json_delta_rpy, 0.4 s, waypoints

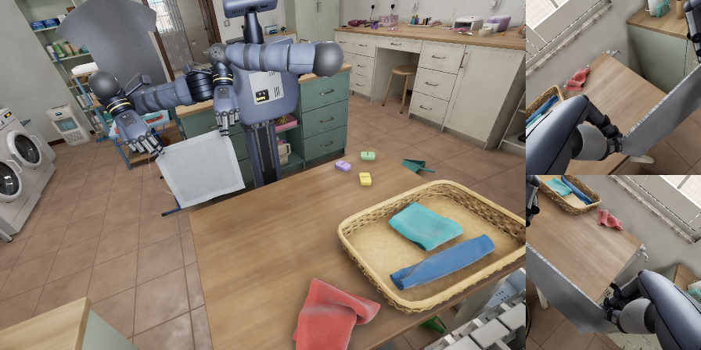R 285 -434 246, -13 11 -99, 97 22 -10, 0, tips 16 47 124, 28 51 126, 6 44 123, -10 43 56, -22 42 51. L 283 -221 247, -12 -11 -99, -97 22 10, 0, tips 11 -38 126, 19 -50 125, 6 -50 126, -10 -43 56, -22 -42 51. Base. Camera 1017 -300 584, -78 19 -59, 34 93 -15

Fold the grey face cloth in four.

{"right": {"position": {"x": 0.2, "y": 0.0, "z": -17.5}, "thumb": {"thumb_x": 2.0, "thumb_y": 23.4, "thumb_z": -11.8}, "index": {"index_x": -8.3, "index_y": -14.3, "index_z": -6.1}, "middle": {"middle_x": -1.6, "middle_y": -8.2, "middle_z": -5.4}, "ring": {"ring_x": -0.1, "ring_y": 0.3, "ring_z": -0.2}, "little": {"little_x": 0.3, "little_y": 0.0, "little_z": 0.0}}, "left": {"position": {"x": 0.0, "y": 0.6, "z": -17.2}, "rotation": {"roll": 0.0, "pitch": 0.2, "yaw": -0.1}, "thumb": {"thumb_x": 6.4, "thumb_y": -32.7, "thumb_z": -14.0}, "index": {"index_x": 0.1, "index_y": 14.9, "index_z": -5.6}, "middle": {"middle_x": -1.6, "middle_y": 13.9, "middle_z": -8.0}, "ring": {"ring_x": -0.4, "ring_y": 0.3, "ring_z": 0.2}, "little": {"little_x": 0.5, "little_y": 0.2, "little_z": 0.3}}}
